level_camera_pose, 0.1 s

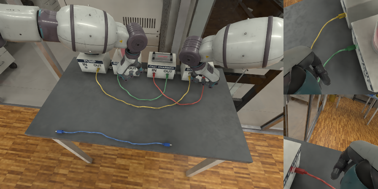R 305 544 481, 0 97 22, 94 8 -33, 12, tips 24 35 133, 26 81 136, 8 54 93. L -39 544 531, 42 90 15, 88 -44 15, 13, tips 24 -35 134, 26 -81 136, 9 -55 92. Base. Head 7 53. Camera 630, 0 80 60, 100 0 0
R576636370500597522594508467012t500500500i500500500m500500500 L490636383542590515588456515013t500500500i500500500m500500500 B500500500 E500500

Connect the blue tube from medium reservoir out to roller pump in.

R571636364503598520589507455013 L481636376536592516588461528012
